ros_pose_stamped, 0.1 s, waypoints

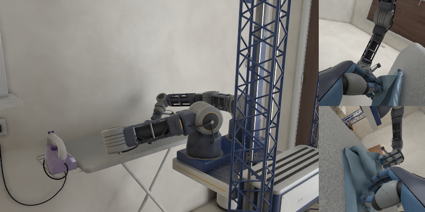R 755 -24 897, 3 37 -93, -68 68 25, 19, tips 12 24 105, 18 55 105, 4 55 105, -11 56 103. L 665 46 934, 36 -65 -67, -18 66 -73, 0, tips 11 -35 105, 19 -41 105, 4 -39 106, -10 -38 103. Camera -620 1012 1498, 76 -60 -25, -62 -79 0
right_pose: {position: {x: 0.7552, y: -0.0235, z: 0.8969}, orientation: {x: -0.359, y: 0.914, z: 0.171, w: 0.082}}
right_gripper: {position: 0.0187}
right_thumb: {thumb_x: 0.0123, thumb_y: 0.0241, thumb_z: 0.1050}
right_index: {index_x: 0.0176, index_y: 0.0555, index_z: 0.1054}
right_middle: {middle_x: 0.0036, middle_y: 0.0554, middle_z: 0.1053}
right_ring: {ring_x: -0.0109, ring_y: 0.0562, ring_z: 0.1026}
left_pose: {position: {x: 0.6652, y: 0.0462, z: 0.9343}, orientation: {x: -0.155, y: 0.901, z: -0.382, w: 0.135}}
left_gripper: {position: 0.0000}
left_thumb: {thumb_x: 0.0109, thumb_y: -0.0354, thumb_z: 0.1055}
left_index: {index_x: 0.0185, index_y: -0.0411, index_z: 0.1051}
left_middle: {middle_x: 0.0039, middle_y: -0.0393, middle_z: 0.1060}
left_ring: {ring_x: -0.0105, ring_y: -0.0381, ring_z: 0.1026}

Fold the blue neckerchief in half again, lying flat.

right_pose: {position: {x: 0.7538, y: -0.0219, z: 0.8927}, orientation: {x: -0.374, y: 0.912, z: 0.087, w: 0.141}}
right_gripper: {position: 0.0268}
right_thumb: {thumb_x: 0.0131, thumb_y: 0.0159, thumb_z: 0.1046}
right_index: {index_x: 0.0176, index_y: 0.0557, index_z: 0.1046}
right_middle: {middle_x: 0.0036, middle_y: 0.0557, middle_z: 0.1054}
right_ring: {ring_x: -0.0108, ring_y: 0.0562, ring_z: 0.1025}
left_pose: {position: {x: 0.6651, y: 0.0466, z: 0.9343}, orientation: {x: -0.151, y: 0.901, z: -0.383, w: 0.134}}
left_thumb: {thumb_x: 0.0138, thumb_y: -0.0516, thumb_z: 0.1000}
left_index: {index_x: 0.0169, index_y: -0.0329, index_z: 0.1017}
left_middle: {middle_x: 0.0040, middle_y: -0.0346, middle_z: 0.1036}
left_ring: {ring_x: -0.0105, ring_y: -0.0384, ring_z: 0.1025}
